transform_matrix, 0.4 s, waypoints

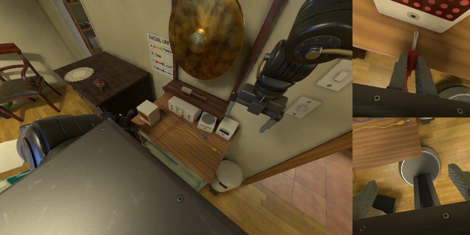R 457 10 467, 0 0 -100, 0 -100 0, 110. L 335 581 49, 50 4 -86, 9 -100 0, 14. Base. Camera 110 47 798, 49 38 -78, 61 -79 0
right matrix: 1.000 0.000 0.000 0.457 0.000 -1.000 0.000 0.010 0.000 0.000 -1.000 0.467; gripper: 0.110
left matrix: 0.861 0.085 0.501 0.335 0.074 -0.996 0.042 0.581 0.503 0.001 -0.865 0.049; gripper: 0.014
base: 0.000 0.000 0.000

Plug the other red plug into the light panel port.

right matrix: 1.000 0.000 0.000 0.457 0.000 -1.000 -0.001 0.009 0.000 0.001 -1.000 0.467
left matrix: 0.864 0.001 0.503 0.343 0.002 -1.000 0.000 0.599 0.503 0.001 -0.864 0.046; gripper: 0.000
